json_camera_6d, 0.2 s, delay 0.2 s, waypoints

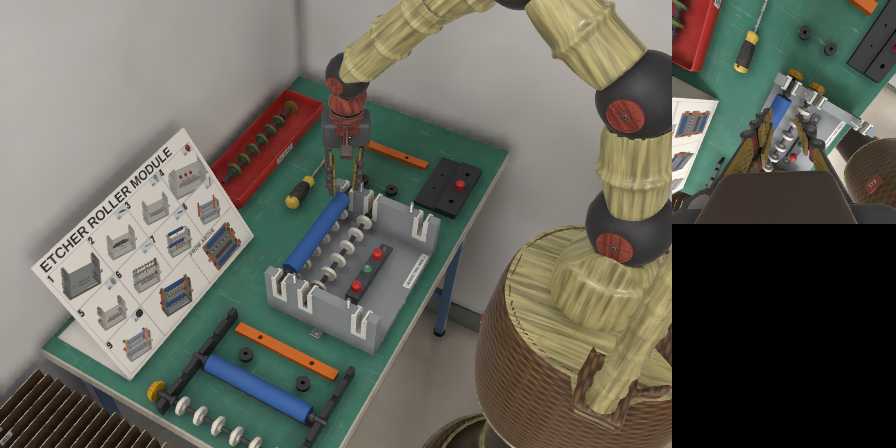R 16 -88 1471, -2 63 77, 100 -2 4, 37. Base. Camera 1232, 0 -65 -76
{"arm": {"position": [0.016, -0.088, 1.471], "rotation": [-0.043, -0.772, 0.634, 0.999, -0.020, 0.043], "gripper": 0.037}, "base": [0.000, 0.000, 0.000]}

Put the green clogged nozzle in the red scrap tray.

{"arm": {"position": [0.033, -0.060, 1.447], "rotation": [0.264, -0.739, 0.620, 0.964, 0.208, -0.163], "gripper": 0.037}, "base": [0.000, 0.000, 0.000]}
